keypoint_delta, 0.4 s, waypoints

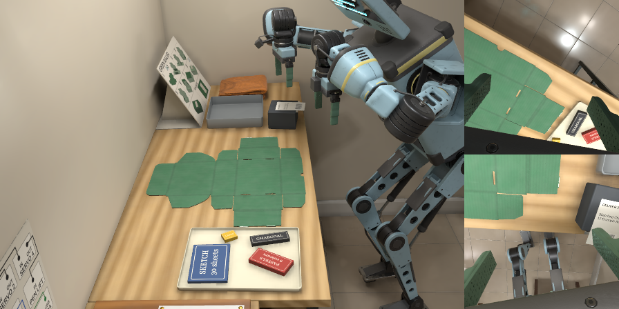R 138 707 1765, 0 100 0, -23 0 97, 110. L 233 686 1418, -1 100 -1, 23 0 -97, 110. Base. Camera 970, -3 50 87, 100 7 0

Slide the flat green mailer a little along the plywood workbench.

R501500499499499500499499500 L500500498500500500500500500 B500534467
